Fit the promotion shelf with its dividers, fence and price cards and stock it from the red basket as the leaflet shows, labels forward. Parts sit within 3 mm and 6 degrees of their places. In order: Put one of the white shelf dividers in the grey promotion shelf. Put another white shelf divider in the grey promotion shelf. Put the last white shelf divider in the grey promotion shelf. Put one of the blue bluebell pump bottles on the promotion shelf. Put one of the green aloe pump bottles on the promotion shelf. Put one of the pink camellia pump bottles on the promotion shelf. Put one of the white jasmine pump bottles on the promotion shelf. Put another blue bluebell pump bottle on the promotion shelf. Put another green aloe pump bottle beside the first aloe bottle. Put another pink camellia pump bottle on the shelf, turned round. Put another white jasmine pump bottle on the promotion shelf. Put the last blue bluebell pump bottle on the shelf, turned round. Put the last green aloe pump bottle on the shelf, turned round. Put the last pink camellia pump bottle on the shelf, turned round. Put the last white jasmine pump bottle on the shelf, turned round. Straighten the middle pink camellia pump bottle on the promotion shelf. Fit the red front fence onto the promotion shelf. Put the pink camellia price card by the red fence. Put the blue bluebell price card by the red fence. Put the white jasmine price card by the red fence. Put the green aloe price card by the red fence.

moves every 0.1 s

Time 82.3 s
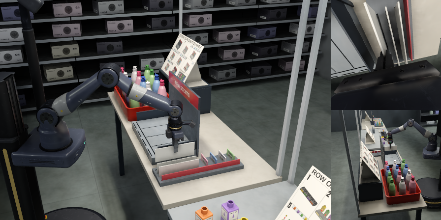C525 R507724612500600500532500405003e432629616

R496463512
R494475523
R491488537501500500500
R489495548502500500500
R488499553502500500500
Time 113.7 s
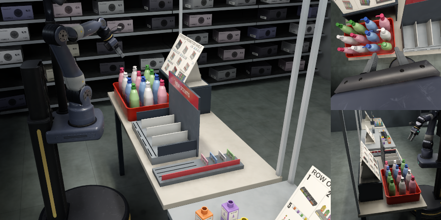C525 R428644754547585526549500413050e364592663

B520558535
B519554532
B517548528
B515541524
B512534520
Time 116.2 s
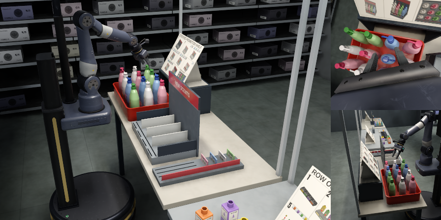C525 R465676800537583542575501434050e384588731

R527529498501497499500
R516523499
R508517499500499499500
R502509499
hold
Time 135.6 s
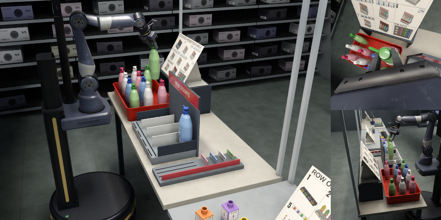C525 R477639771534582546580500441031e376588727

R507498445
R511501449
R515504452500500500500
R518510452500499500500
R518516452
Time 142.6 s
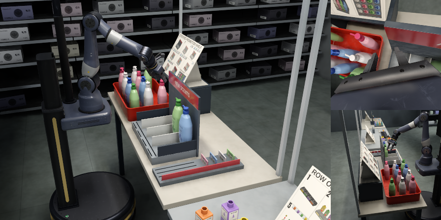C525 R489682745539583540572499431050e395589727

R487500551501503500500
R488500550501503500500
R489503546501503500500
R490508540501503500500
R493511527
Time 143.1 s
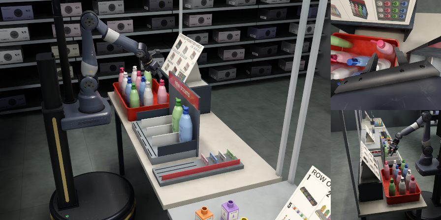C525 R482684771542582539568500426050e390588731

R497513512
R499509503
hold
hold
hold
hold
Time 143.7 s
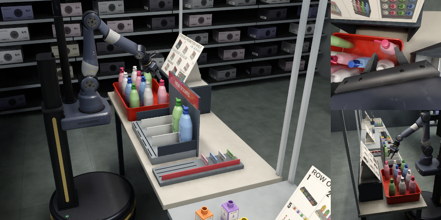C525 R481687775542582539568500426050e392589732

hold
R501499499
hold
R500500499
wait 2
R502504501500499500500
R505510504500497500500
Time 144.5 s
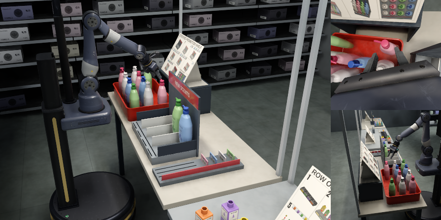C525 R481687774542582539568500426050e393589732

R510517507500494500500
R512522509500493499500
R512524510500495500500
R511523511
R508518509
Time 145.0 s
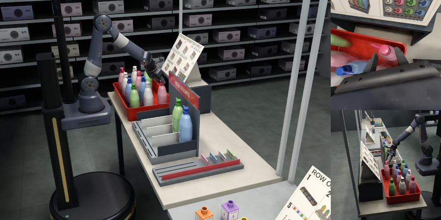C525 R488699780538582543574501433050e408592737

R505513506
R503506502
hold
hold
R499499499500500499466
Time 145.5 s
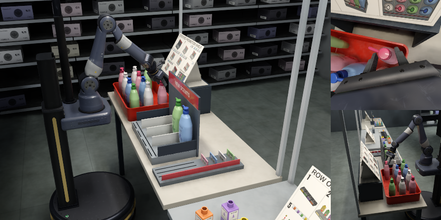C525 R489703782538582543574501433050e412594739

hold
hold
hold
hold
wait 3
R500494500
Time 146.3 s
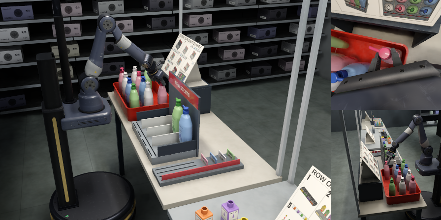C525 R489703782539582543574500433031e412594739

R500486500
R500473500500500500500
R500462499
R499452499
R500448499501500499500
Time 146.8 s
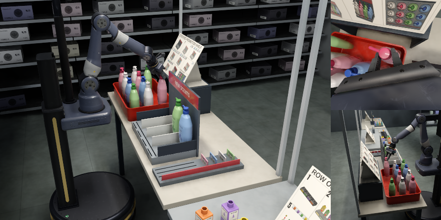C525 R489689782538583542574500433031e403591736

R500446499
R499447498
R497446495
R496445492501499499500
R496445490
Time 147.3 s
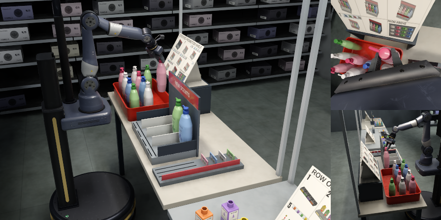C525 R488663780538583542574500433031e389588731

R495448488
R493455483500499498500
R490464476500498499500
R486478466501498499500
R484489458501498499500
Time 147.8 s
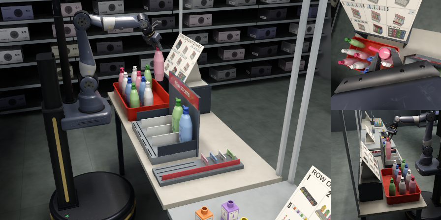C525 R483640768537582544576500435031e379588728

R488496457500498499500
R496499461500498499500
R506505463500498500500
R512512462500498500500
R517519460500498499500
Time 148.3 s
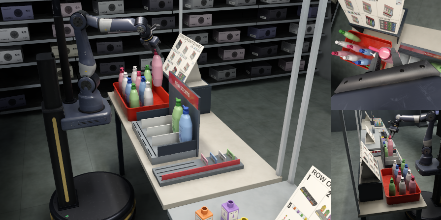C525 R483642747535582545579500438031e379588728

R517524459500498499500
R517528458500498500500
R516528459500498501500
R516528458500498500500
R516527459500498500500
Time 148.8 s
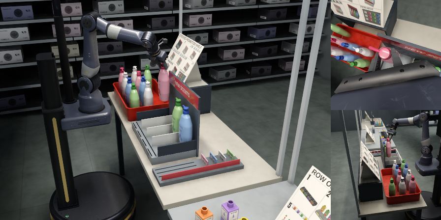C525 R492656727533582546581500442031e396589723

R516528459500498500500
R515528460500497500500
R513529465
R510529473500499500500
R506530485
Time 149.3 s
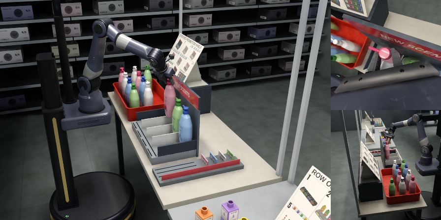C525 R502675706532582548584500445031e413595712

R503529493
R501522499
R499514500
R498505501
hold
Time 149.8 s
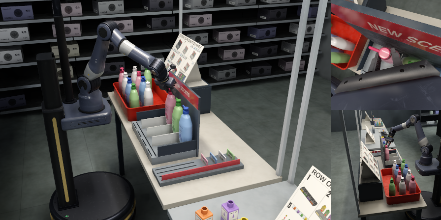C525 R503686704531582548584500445031e418598709

R499497500
hold
hold
R500502500
R501507499
R501510499500500500500
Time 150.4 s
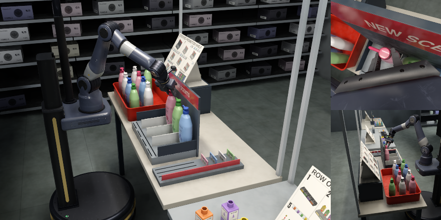C525 R504688704532582548584500445031e420599708

R500510500
R499509500
R499509501499500500519
R499505500
hold
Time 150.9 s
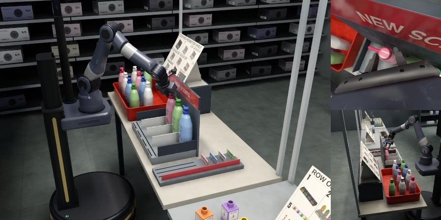C525 R504694704532583547584499445049e422600708

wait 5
R499500501
hold
hold
hold
R497493497
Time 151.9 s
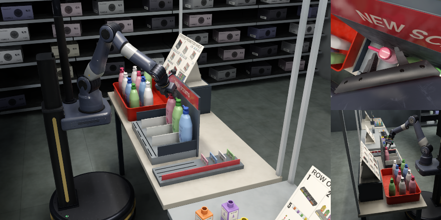C525 R504694704531583547584499445050e422600708

R495486493
R491478488
R488473486
R487476494501501500500
R486484506
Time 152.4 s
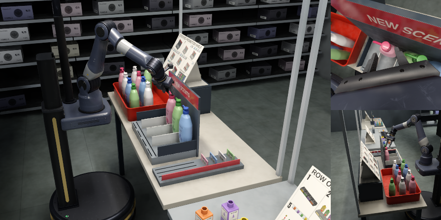C525 R499683699532582547583499445050e415597708

R482492521500501500500
R479497533500502500500
R477499541500503500500
R476500544500503500500
R474500545
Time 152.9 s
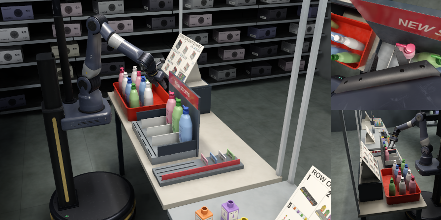C525 R488681717534582545581499441050e401591719

R474500544501502500500
R474500545501503500500
R475499544
R475499543500502501500
R475500543500503501500
